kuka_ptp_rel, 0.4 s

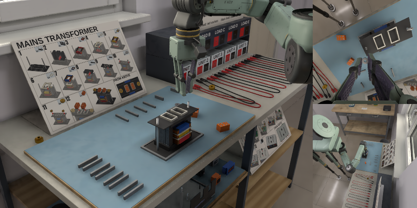R joints 62 97 -71 136 -72 98 -71, 541 36 149, 1 -1 -100, 54 84 0, 15. Torso joints 580. Base. Camera 128 783 512, 51 -74 -44, -82 -57 0

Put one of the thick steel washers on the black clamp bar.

PTP_REL {A1 -0.72, A2 2.15, A3 -0.97, A4 3.67, A5 0.97, A6 -3.71, A7 -3.80}
GRIP(0.0)
